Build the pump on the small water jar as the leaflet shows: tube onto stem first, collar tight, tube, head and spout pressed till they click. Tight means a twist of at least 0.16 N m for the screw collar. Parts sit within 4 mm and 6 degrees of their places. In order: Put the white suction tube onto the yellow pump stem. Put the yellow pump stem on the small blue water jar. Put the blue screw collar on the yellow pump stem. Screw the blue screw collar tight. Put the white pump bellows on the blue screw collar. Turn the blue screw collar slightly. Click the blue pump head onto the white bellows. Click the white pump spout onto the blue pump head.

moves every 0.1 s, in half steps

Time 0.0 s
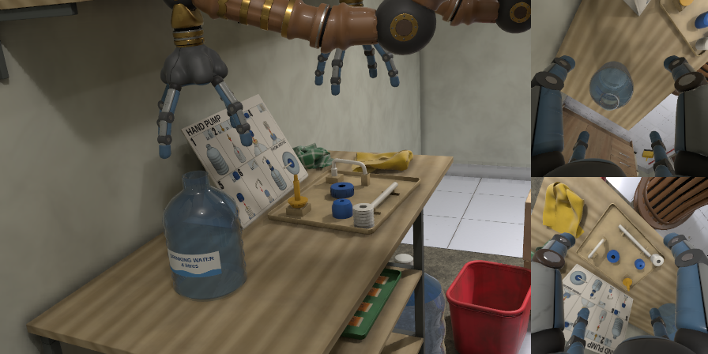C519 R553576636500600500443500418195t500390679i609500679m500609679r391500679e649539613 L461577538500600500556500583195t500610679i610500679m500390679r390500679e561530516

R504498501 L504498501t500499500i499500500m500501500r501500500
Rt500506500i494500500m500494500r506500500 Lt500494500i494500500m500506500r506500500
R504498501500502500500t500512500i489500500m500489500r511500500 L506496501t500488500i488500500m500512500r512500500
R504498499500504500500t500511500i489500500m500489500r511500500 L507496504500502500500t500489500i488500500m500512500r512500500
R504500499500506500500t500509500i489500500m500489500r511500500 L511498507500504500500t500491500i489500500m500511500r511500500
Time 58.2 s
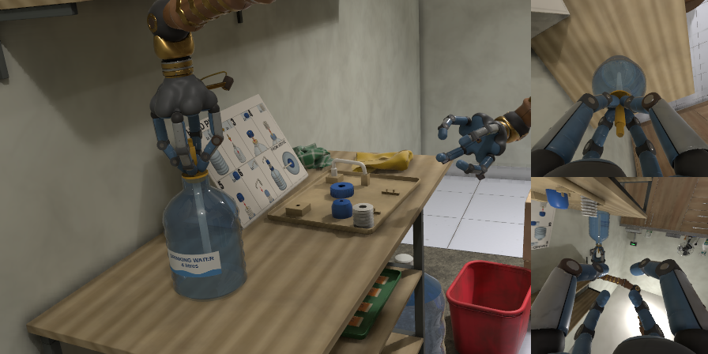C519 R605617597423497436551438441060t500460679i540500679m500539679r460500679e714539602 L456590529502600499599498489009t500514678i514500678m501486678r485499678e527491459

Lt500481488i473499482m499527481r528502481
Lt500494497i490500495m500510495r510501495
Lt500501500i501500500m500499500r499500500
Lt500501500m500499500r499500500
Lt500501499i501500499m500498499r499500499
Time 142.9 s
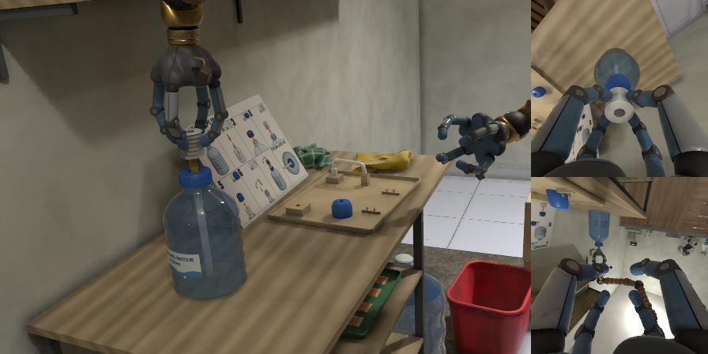C519 R605617597423497436551438441060t500460679i540500679m500539679r460500679e744558641 L456576529491600505466502406042t500530678i532500678m500468678r469500678e521495440

L504526499
L504524499
L504524501
L504518501
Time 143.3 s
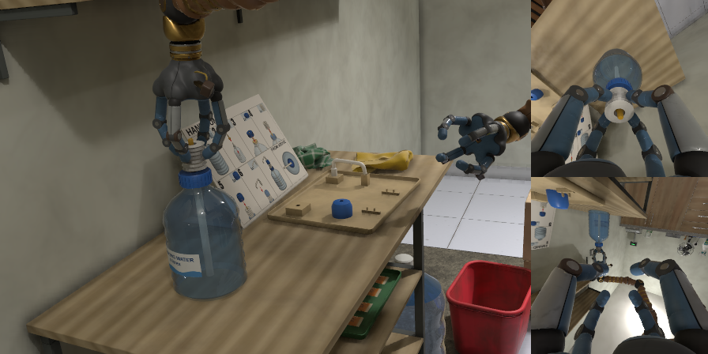C519 R605617597423497436551438441060t500460679i540500679m500539679r460500679e744558641 L456582529491600505466502406042t500530678i532500678m500468678r469500678e521498441

L502512500
hold
Lm498521490r520499491
hold
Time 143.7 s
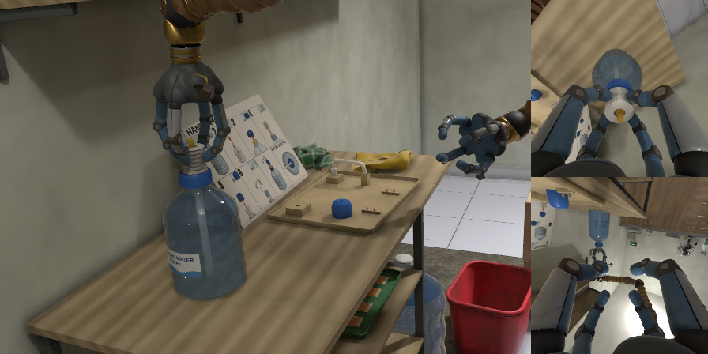C519 R605617597423497436551438441060t500460679i540500679m500539679r460500679e744558641 L456583529491600505466501406042t500530678i531500678m500468678r469500678e521499441

hold
Lt500493497i489501495m499511496r510499496
Lt500501500i499500500m501500500r501500500
Li501500500m500499500r499500500
Lt500501500i501500500m500499500r499500500
Lt500502500i502500500m500498500r498500500
Lt500503500i502500500m500498500r498500500
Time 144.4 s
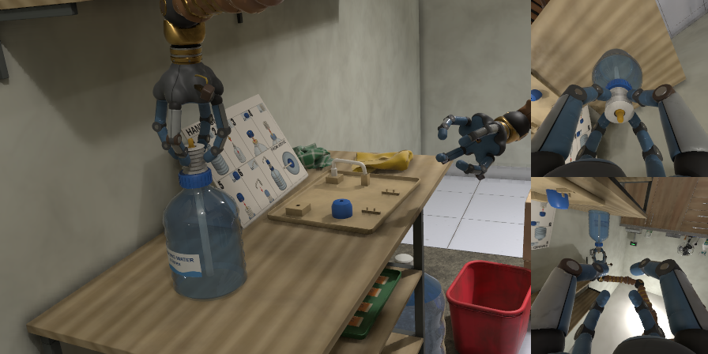C519 R605617597423497436551438441060t500460679i540500679m500539679r460500679e744558641 L456584529491600505466502406047t500532679i534500679m500466678r467500679e521499441

Lt500510500i509500500m500491500r491500500
Lt500514500i514500500m500486500r486500500
Lt500515500i515500500m500485500r485500500
L504498501m500490500
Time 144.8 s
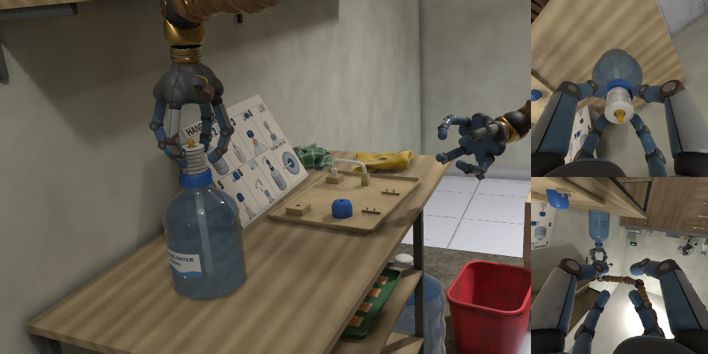C519 R605617597423497436551438441060t500460679i540500679m500539679r460500679e744558641 L456584529491600505466502406068t500544679i543500679m500456678r457500679e521499441

hold
hold
hold
hold
L502502500
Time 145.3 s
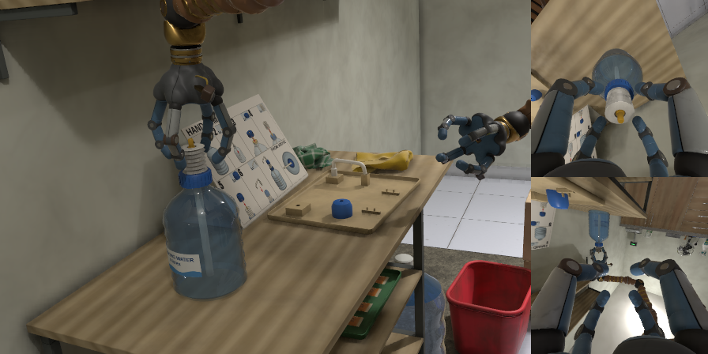C519 R605617597423497436551438441060t500460679i540500679m500539679r460500679e744558641 L456584529491600505466502406082t500550679i551500679m500449678r450500679e521499441

L502506500499500498500
L502514499497500495500
L500520498497500495500
L500522500497500495500
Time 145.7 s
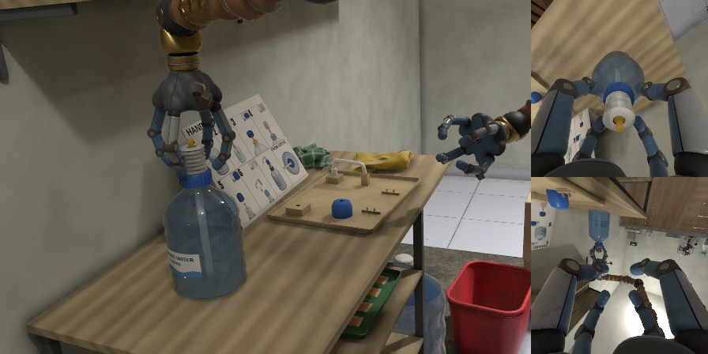C519 R605617597423497436551438441060t500460679i540500679m500539679r460500679e744558641 L456588529495600503466501406082t500550679i551500679m500449678r450500679e520501443

L501522502497500495500e489504520
L502522500497500495500
L502520500497500495500
L502516500497500495500
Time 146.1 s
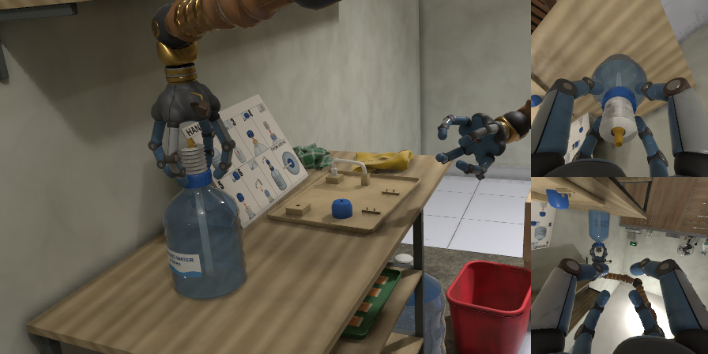C519 R605617597423497436551438441060t500460679i540500679m500539679r460500679e744558641 L456593529499600501466501406082t500550679i551500679m500449678r450500679e519502446

L502510500
hold
hold
hold
Lt500495500i496500500m500504500r505500500
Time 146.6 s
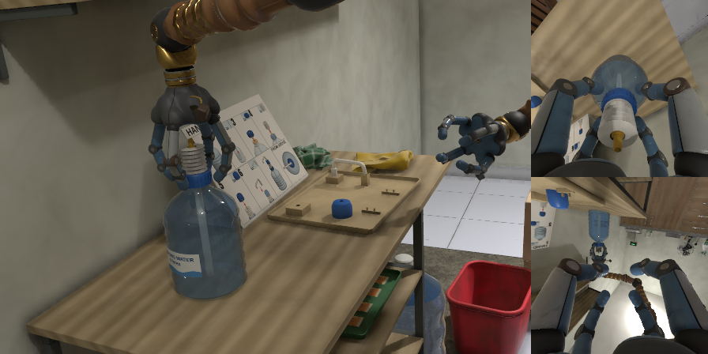C519 R605617597423497436551438441060t500460679i540500679m500539679r460500679e744558641 L456594529500600500466500406082t500550679i551500679m500449678r450500679e518503448

hold
Li496500500m500504500r505500500
Lt500495500i496500500m500504500r505500500
Li496500500m500504500r505500500
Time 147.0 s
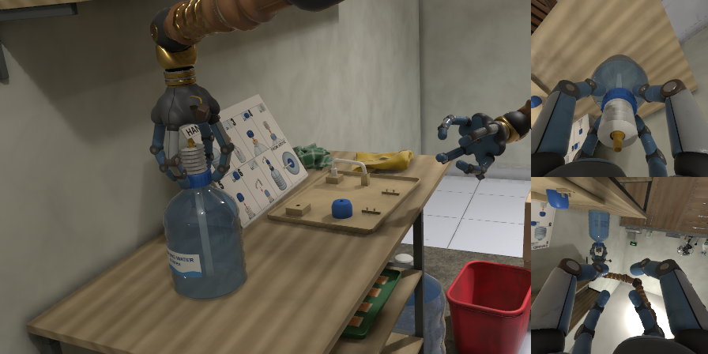C519 R605617597423497436551438441060t500460679i540500679m500539679r460500679e744558641 L456594529500600500466500406070t500544679i546500679m500454678r456500679e518503448

Lt500495500i496500500m500504500r505500500
Lt500495500i496500500m500504500r505500500
Li496500500m500504500r505500500
Lt500495500i496500500m500504500r501500500
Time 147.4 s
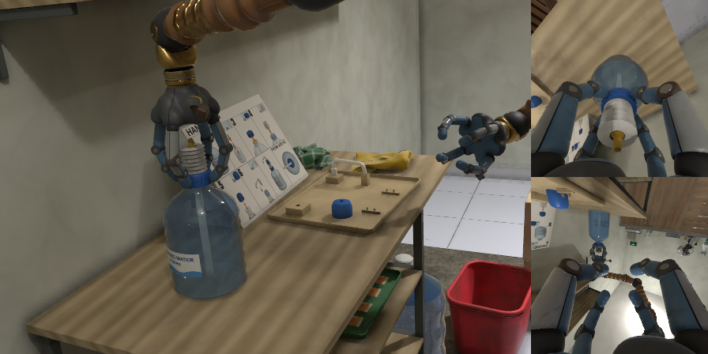C519 R605617597423497436551438441060t500460679i540500679m500539679r460500679e744558641 L456594529500600500466500406061t500539679i541500679m500458679r460500679e518503448

Lt500501500i496500500m499500500
Lt500496498i495500498m500506498r508500497
Lt500486494i481500492m500520492r523500491
Lt500476488i469500484m500533484r535500482
Lt500474487i465500481m500536481r538500479
Lr537500480
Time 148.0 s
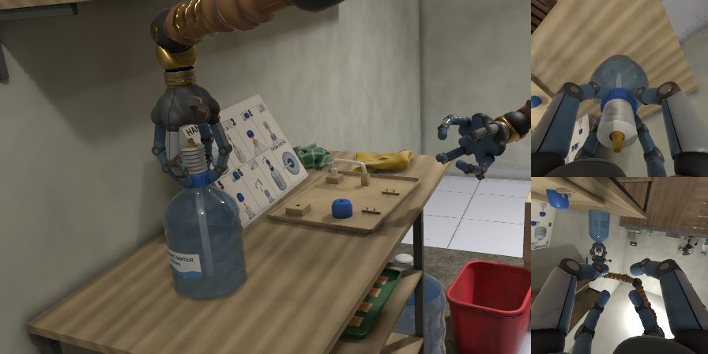C519 R605617597423497436551438441060t500460679i540500679m500539679r460500679e744558641 L456595529500600500466500406057t500537678i539500678m501460678r462500678e518503448

Li465500482m499535482
hold
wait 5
L502494500500494500500
L502494500500486500500
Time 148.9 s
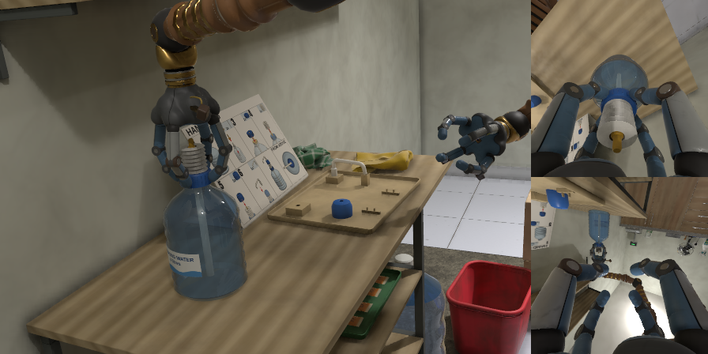C519 R605617597423497436551438441060t500460679i540500679m500539679r460500679e744558641 L456594529500600500468500405057t500537678i539500678m501460678r462500678e518503448

L504494501500478500500
L504496501500472500500
L504496501500468500500e497500505
L502496500500466500500
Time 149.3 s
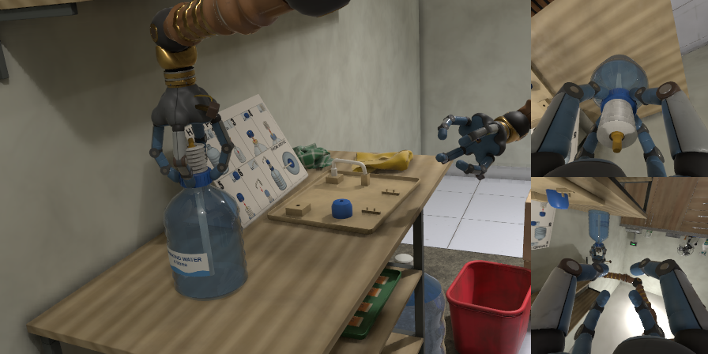C519 R605617597423497436551438441060t500460679i540500679m500539679r460500679e744558641 L456594529500600501489501401057t500537678i539500678m501460678r462500678e519504448

L502496500500464500500m498535482r536502481
L504496501500464500500
L504496501500468500500
L504496501500470500500
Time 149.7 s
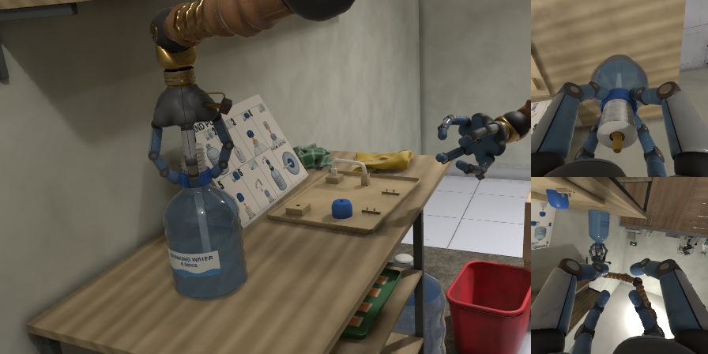C519 R605617597423497436551438441060t500460679i540500679m500539679r460500679e744558641 L456594529500600501516501401057t500537678i539500678m500460678r462500678e519507448

L504496499498474500500
L504496499498482500500
L502496500500490500500
hold
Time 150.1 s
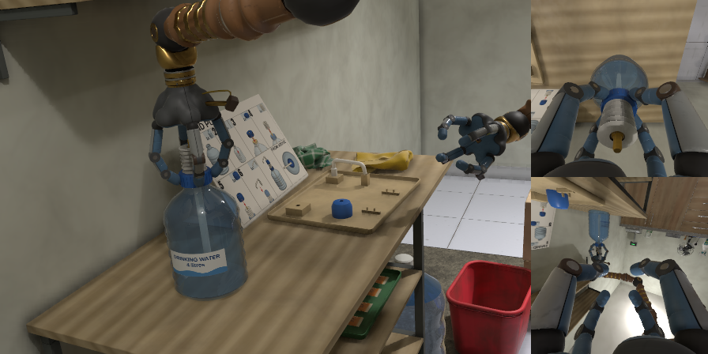C519 R605617597423497436551438441060t500460679i540500679m500539679r460500679e744558641 L456594529500600500530500405057t500537678i539500678m500460678r462500678e520508448

hold
L504500499
L504504499
L502508499
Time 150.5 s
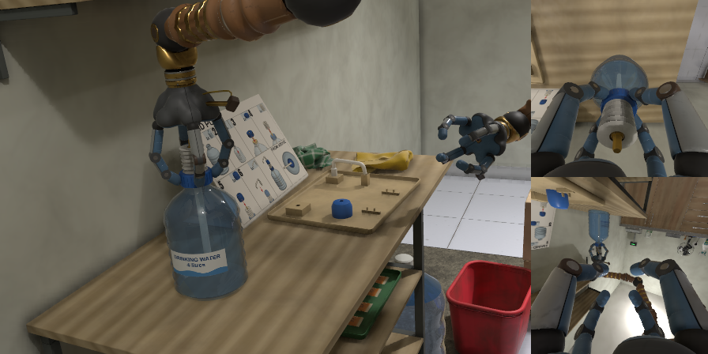C519 R605617597423497436551438441060t500460679i540500679m500539679r460500679e744558641 L456595529500600500530500405057t500537678i539500678m500460678r462500678e520508448

L500510498
L500512498
L499514498500502500500
L499514498500506500500e497498503
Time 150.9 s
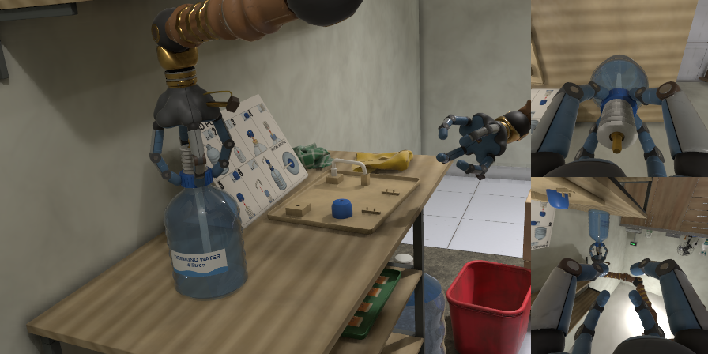C519 R605617597423497436551438441060t500460679i540500679m500539679r460500679e744558641 L456595529500600500530500404057t500537678i539499678m500460677r462500678e520508448

L500514498500510500500m500535482r537500480
L500514498500512500500
L500514500500512500500
L500514500500512500500
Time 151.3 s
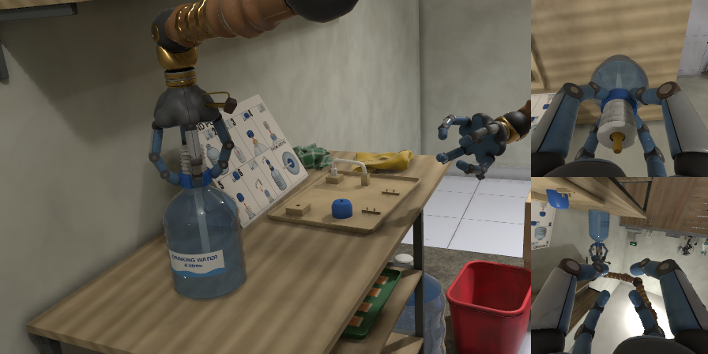C519 R605617597423497436551438441060t500460679i540500679m500539679r460500679e744558641 L456595529500600500523500403057t500537678i538499677m499460677r462501678e519507448

L502514500500514498500
L504514501500514498500
L504514501500514500500
hold
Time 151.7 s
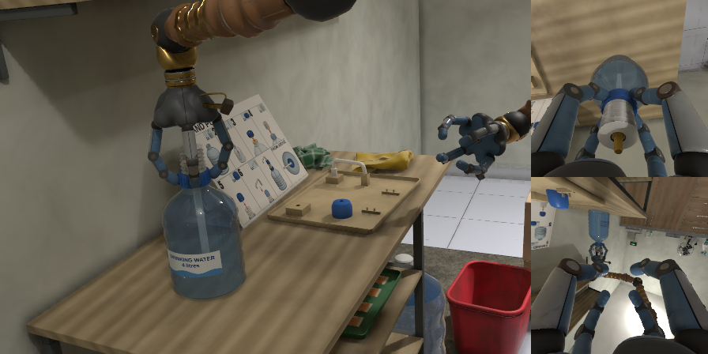C519 R605617597423497436551438441060t500460679i540500679m500539679r460500679e744558641 L456595529499600500516500401057t500537678i538498677m498460677r461502678e519507448

hold
L504508499500502498500
L502504499500500498500
L502500499500500498500
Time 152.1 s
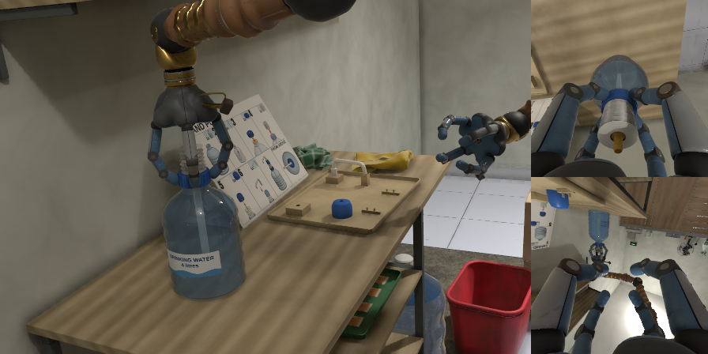C519 R605617597423497436551438441060t500460679i540500679m500539679r460500679e744558641 L455595529500600500516500401057t500537678i538499677m499460677r461501678e519507448

L504496499500500500500
L506494499500500500500
hold
L504494501i466500482m499535482r537501480
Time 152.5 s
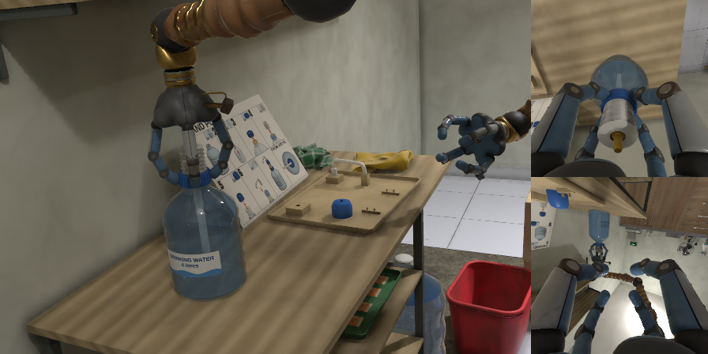C519 R605617597423497436551438441060t500460679i540500679m500539679r460500679e744558641 L456594529500600500517500401057t500537678i538499677m500460677r462500678e519507448

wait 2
Lt500481492i473500488m499527488r529501487
Lt500493498i491500497m500510497r510500497
Lt500501500i501500500m501500500r500499500
Li501500500m500499500r499500500
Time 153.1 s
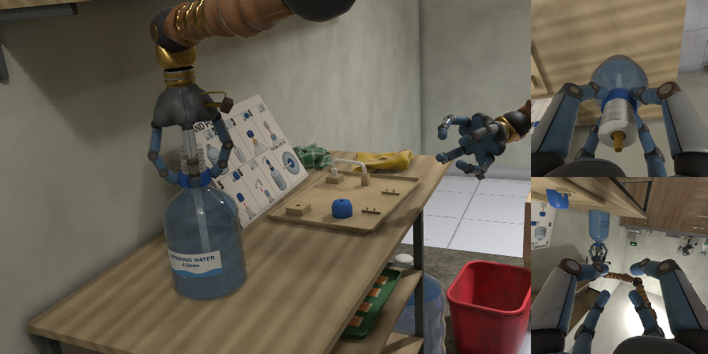C519 R605617597423497436551438441060t500460679i540500679m500539679r460500679e744558641 L456594529500600500516500401059t500538679i539499678m499459678r460501679e519506448

Lt500501499i501500499m500499499r499500499
Lt500502499i501500499m500498499r498500499
L502498500t500506500i505500500m500495500r494500500
Lt500509500i508500500m500492500r492500500
Lt500507501i508501501m500494501
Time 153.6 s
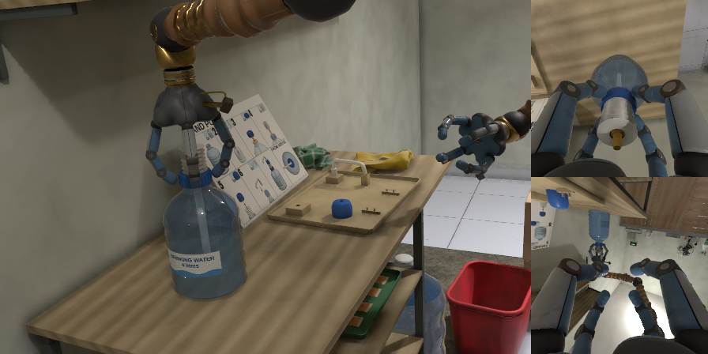C519 R605617597423497436551438441060t500460679i540500679m500539679r460500679e744558641 L456594529500600500516500401071t500545678i545499678m499454678r455501679e519506448

Li504501501m501497501
hold
Lr500499500
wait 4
L504500501
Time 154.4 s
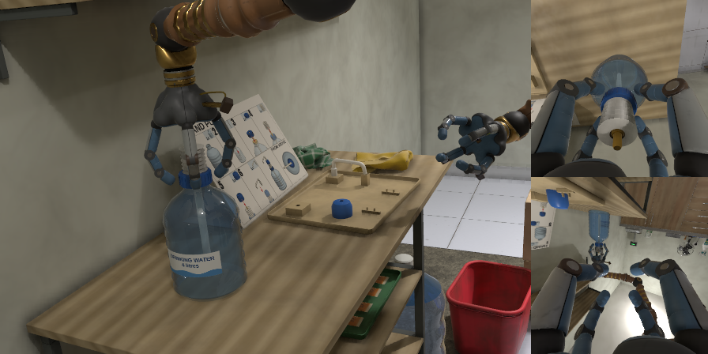C519 R605617597423497436551438441060t500460679i540500679m500539679r460500679e744558641 L456594529500600500516500401078t500549679i549500679m500451679r451500678e519506448

hold
hold
hold
L502494499t500496500i496500500m500504500r504500500
L502492500t500494498i490500497m500509497r509500498
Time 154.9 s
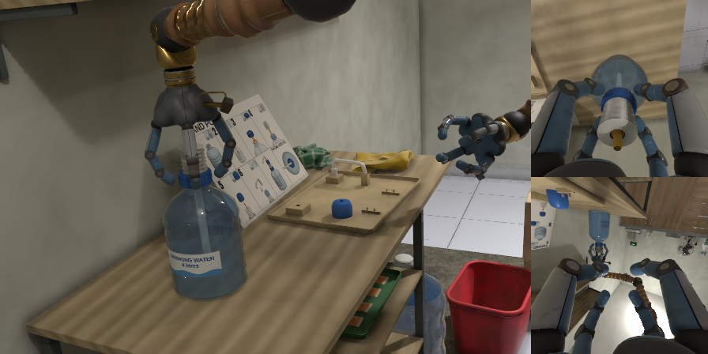C519 R605617597423497436551438441060t500460679i540500679m500539679r460500679e744558641 L456594529500600500516500401075t500547679i547500679m500453679r453500678e519507448

L504486501501500502500t500498500i498500500m500502500r501500500
L504480501503500505500t500497499i495500499m500504499r504500499
L504472499502500507500t500490497i486500496m500514496r514500496
L504468499502500507500t500499500i498500500m500502500r502500500e504484484
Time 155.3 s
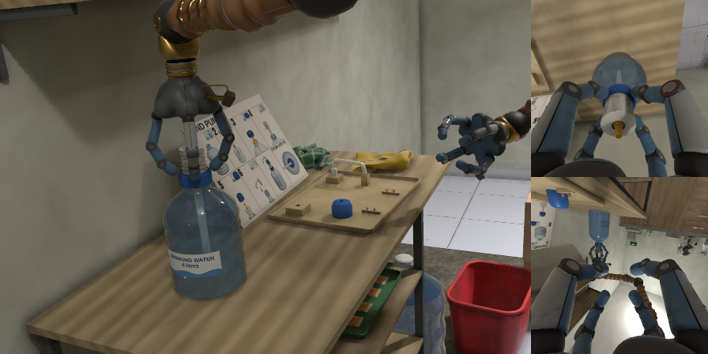C519 R605617597423497436551438441060t500460679i540500679m500539679r460500679e744558641 L456590529497600502516502401064t500542677i540500677m500459677r459500677e520505445

L502460499505500505500t500503502i504500502m500496502r496500502e504482484
L502452499503500505500r491500503e501478488
L502442499503500505500t500503501e498472489
L504432501503500505500
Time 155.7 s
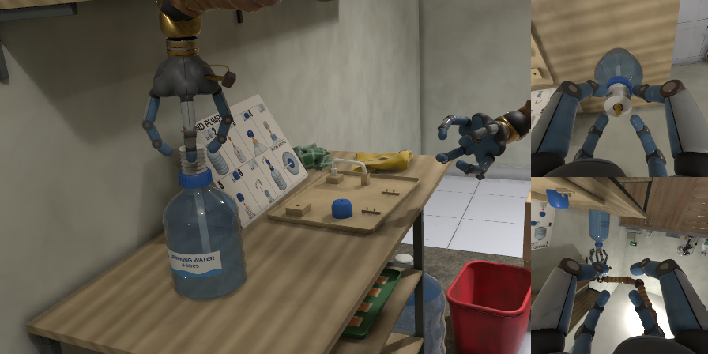C519 R605617597423497436551438441060t500460679i540500679m500539679r460500679e744558641 L455578529492600504516506401070t500545679i544500679m500456679r456500679e521500441

L502432500503500505500i501500500
L504442501503500505500
L513466507
L524490518500498500500
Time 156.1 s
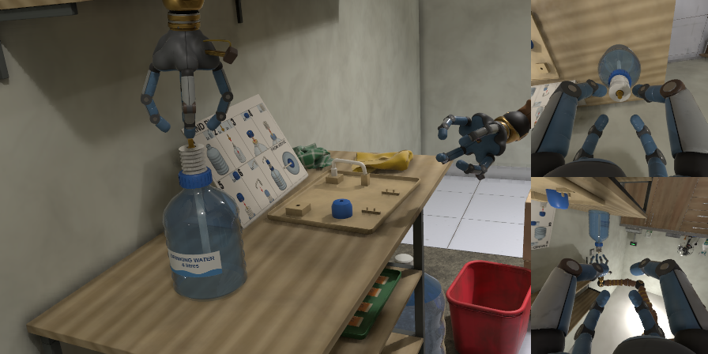C519 R605617597423497436551438441060t500460679i540500679m500539679r460500679e744558641 L457568530489599506516508402070t500545679i544500679m500455679r455500679e522496438

L545502536e493502511
L562504550e493506513
L576502560e489508520
L583502564e486508525
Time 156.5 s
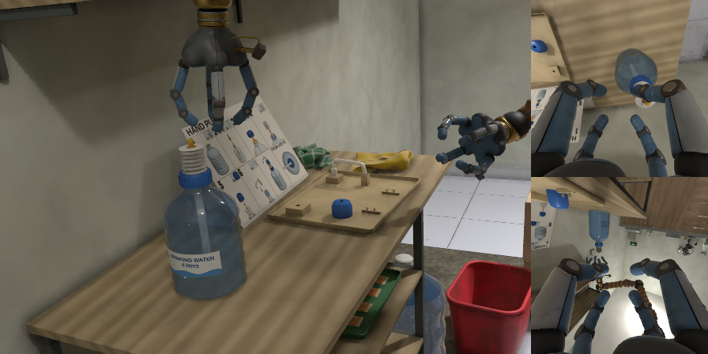C519 R605617597423497436551438441060t500460679i540500679m500539679r460500679e744558641 L471569542489599506517507402070t500545679i544500679m500455679r455500679e520497441

L578502562500498500500
L572504559
L565508555500500498500
L560512552e485516537
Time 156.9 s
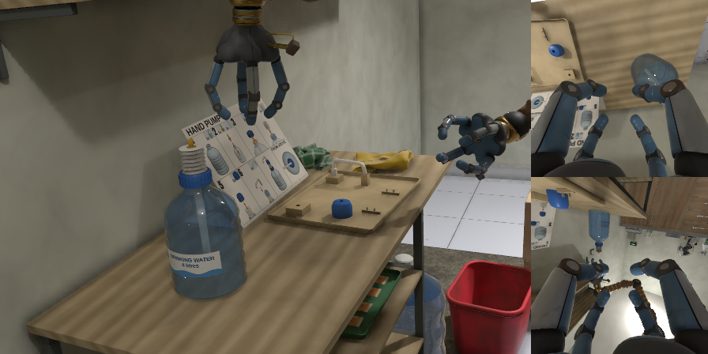C519 R605617597423497436551438441060t500460679i540500679m500539679r460500679e744558641 L486571555489599505518507402070t500545679i544500679m500455679r455500679e517500448

L558518551e484514539
L558522551e486522542
L560528552e487526546
L560532552e488530549
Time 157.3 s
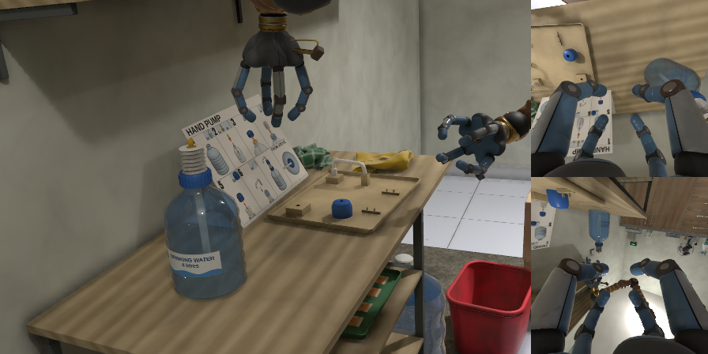C519 R605617597423497436551438441060t500460679i540500679m500539679r460500679e744558641 L498577566489599505518507402070t500545679i544500679m500455679r455500679e514504457

L557536553e489532553
L557538553500500498500e491532555
L559542553e493532556
L558544551
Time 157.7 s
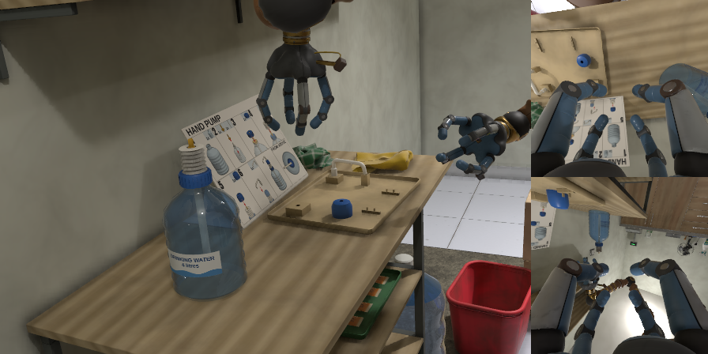C519 R605617597423497436551438441060t500460679i540500679m500539679r460500679e744558641 L511586579490599505518507402070t500545679i544500679m500455679r455500679e512511469

L554548550
L550552549
L546552546
L543554541
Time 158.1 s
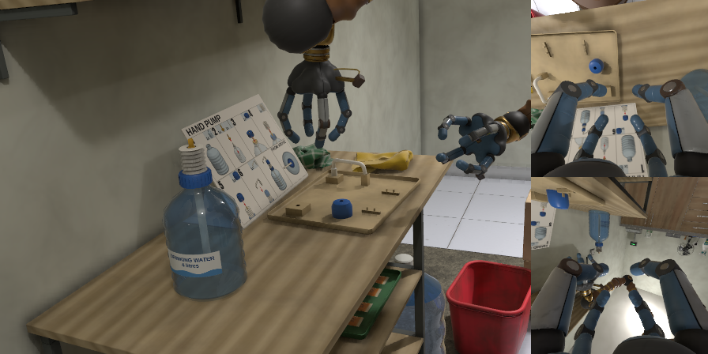C519 R605617597423497436551438441060t500460679i540500679m500539679r460500679e744558641 L522598590490599505518507402070t500545679i544500679m500455679r455500679e512521482

L542554539e508532551
L540556539500500500500e509530549
L537558534e514534543
L532558528e516534535
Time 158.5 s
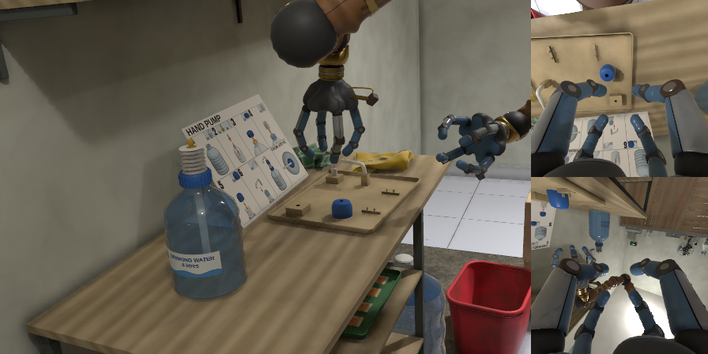C519 R605617597423497436551438441060t500460679i540500679m500539679r460500679e744558641 L530612598491599504518506402070t500545679i544500679m500455679r455500679e515528493

L525556525e515530530
L518552521
L517550514
L516550510
